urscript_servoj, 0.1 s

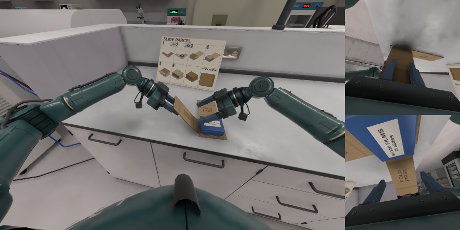R joints 62 48 -58 102 110 -62 -45, 473 -77 993, 4 81 -59, -100 5 -1, 93. L joints 73 38 -69 95 111 -61 -45, 481 17 1000, -3 -79 -62, 100 -4 0, 36. Torso joints 368. Base. Camera 112 7 1302, 73 6 -68, 8 -100 0
servoj([1.0843, 0.8308, -1.0099, 1.7783, 1.9139, -1.0908, -0.7883]) # right
rq_move(39) # right
servoj([1.2663, 0.6645, -1.1980, 1.6631, 1.9442, -1.0718, -0.7803]) # left
rq_move(171) # left
set_torso([0.368])
set_base([0.000, 0.000, 0.0000])

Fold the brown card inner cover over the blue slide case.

servoj([1.0556, 0.9005, -0.9690, 1.7583, 1.9778, -1.1515, -0.8732]) # right
